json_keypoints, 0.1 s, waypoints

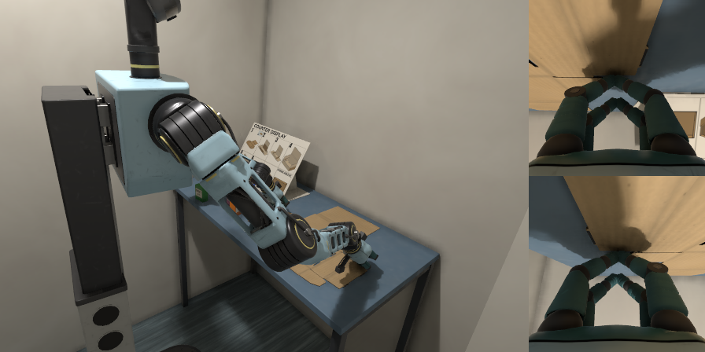R 638 -251 827, 71 7 -70, -11 99 0, 0, tips 19 -2 130, 19 6 131, -19 5 130, -19 -4 130. L 596 163 825, 57 6 -82, -11 99 0, 0, tips 19 2 129, 19 -7 131, -19 -5 130, -19 4 130. Base. Camera -121 -760 1457, 51 76 -39, 84 -54 6
{"right": {"points": [553.1, -260.4, 911.6, 638.9, -261.4, 827.1, 636.8, -241.5, 827.0], "thumb": [18.6, -2.4, 129.6], "index": [18.6, 6.2, 131.0], "middle": [-18.6, 4.6, 130.1], "ring": [-18.6, -4.4, 130.3]}, "left": {"points": [527.0, 155.8, 923.4, 594.7, 173.3, 825.3, 596.9, 153.5, 825.3], "thumb": [18.6, 1.9, 129.3], "index": [18.6, -6.8, 130.6], "middle": [-18.6, -4.6, 129.7], "ring": [-18.6, 4.4, 129.7]}, "base": [0.0, 0.0, 0.000]}

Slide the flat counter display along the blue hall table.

{"right": {"points": [446.5, -294.9, 909.8, 532.5, -294.8, 825.5, 530.1, -274.9, 825.5], "thumb": [18.6, 26.9, 106.6], "index": [18.6, -36.6, 90.6], "middle": [-18.6, -36.3, 91.0], "ring": [-18.6, 36.8, 90.7]}, "left": {"points": [424.5, 114.4, 922.2, 491.8, 131.6, 823.8, 494.2, 111.8, 824.1], "thumb": [18.6, -26.7, 106.5], "index": [18.6, 35.8, 90.8], "middle": [-18.6, 35.5, 92.0], "ring": [-18.6, -35.7, 92.0]}, "base": [0.3, 0.9, 0.000]}
